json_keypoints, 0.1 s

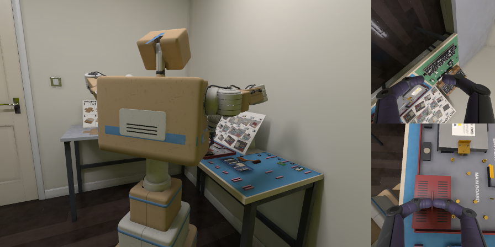R 402 -119 43, 27 27 -92, 70 -71 0, 0, tips 0 -9 130, 0 6 131. L 491 316 213, 62 -17 -77, 77 31 56, 32, tips 0 25 130, 0 -24 130. Base. Camera -626 -338 400, 93 32 -19, 33 -94 4
{"right": {"points": [369.6, -151.5, 154.3, 394.9, -112.1, 43.4, 408.9, -126.4, 43.3], "thumb": [0.0, -8.9, 130.1], "index": [0.0, 6.2, 130.7]}, "left": {"points": [416.5, 335.5, 304.4, 511.2, 323.7, 227.1, 471.1, 307.4, 198.0], "thumb": [0.0, 24.7, 130.2], "index": [0.0, -24.0, 130.5]}, "base": [0.0, 0.0, 0.000]}

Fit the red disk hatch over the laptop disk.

{"right": {"points": [369.6, -151.7, 151.0, 394.8, -112.2, 40.1, 409.1, -126.8, 40.0], "thumb": [0.0, -6.9, 127.7], "index": [0.0, 2.2, 128.4]}, "left": {"points": [416.5, 335.3, 304.4, 511.2, 323.5, 227.1, 471.1, 307.3, 198.0], "thumb": [0.0, 25.1, 130.3], "index": [0.0, -24.4, 130.9]}, "base": [0.0, -0.1, 0.000]}
